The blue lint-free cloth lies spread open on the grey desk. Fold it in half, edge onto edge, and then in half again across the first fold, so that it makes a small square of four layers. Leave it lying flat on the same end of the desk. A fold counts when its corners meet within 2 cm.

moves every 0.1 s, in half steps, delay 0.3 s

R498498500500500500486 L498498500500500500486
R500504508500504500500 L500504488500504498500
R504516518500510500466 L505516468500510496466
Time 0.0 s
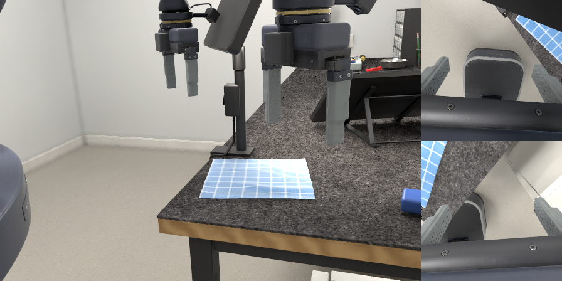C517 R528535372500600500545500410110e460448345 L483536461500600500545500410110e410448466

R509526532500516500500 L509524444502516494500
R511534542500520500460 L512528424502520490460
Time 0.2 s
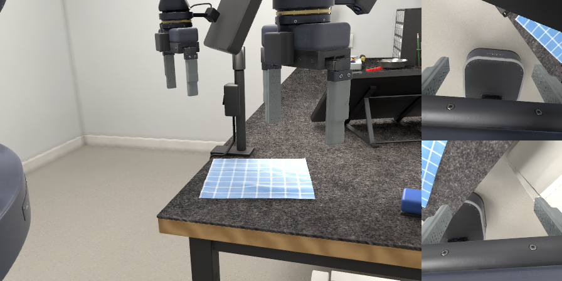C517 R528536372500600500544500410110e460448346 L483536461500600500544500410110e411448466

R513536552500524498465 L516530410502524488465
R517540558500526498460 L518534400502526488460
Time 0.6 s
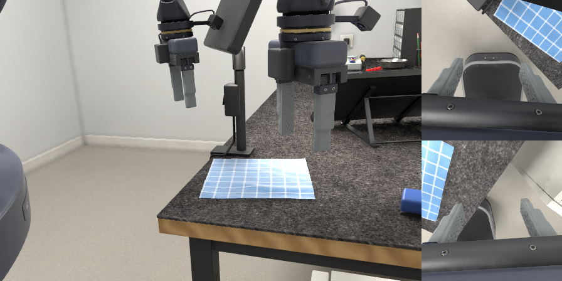C517 R531543381500600500531500405060e465451352 L486542446506600501531499405060e414448461

R517546558500530498500 L520542400502530486500
R515552556500532498500 L522548401502532486500
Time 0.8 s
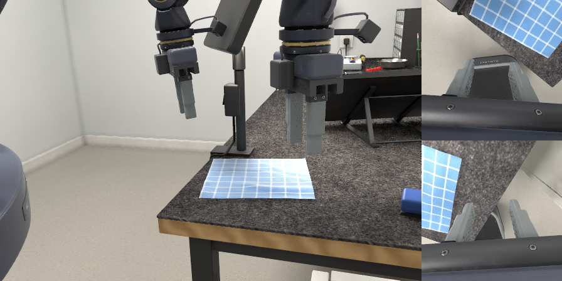C517 R533547387500600500520500402031e469455357 L489546434511599501521498402031e417450456

R513552546500530500500 L522552415502530486500
R509550538500526500500 L520554434502526488500
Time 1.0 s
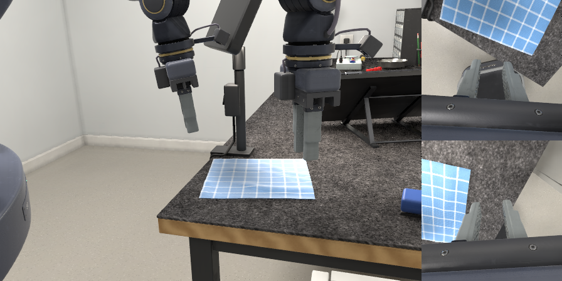C517 R535552393500600500509500400028e472459362 L491551424516599500510498400028e420452450

R507542524500520498500 L515548458500520490500
R502534516500514498500 L511540474500516492500
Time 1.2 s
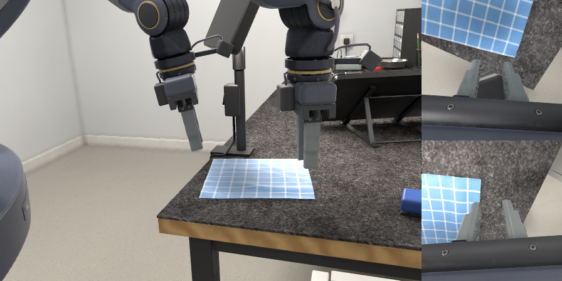C517 R537559398499600500498500400028e475463367 L494557414521598499498499400028e424455445

R500520508500508500500 L506524488
L502510496500502498500
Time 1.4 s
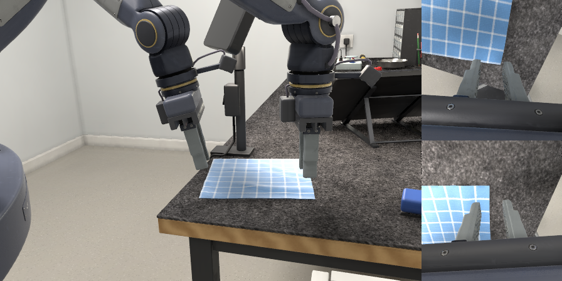C517 R538562401499600499492499400028e476465368 L495561410523597498492500400028e426456443

R498500500
L498498502
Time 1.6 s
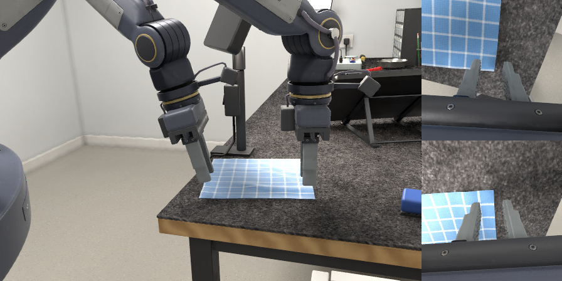C517 R538566402500600499487499401028e478467371 L496565407525597497487500401028e429460440

hold
hold
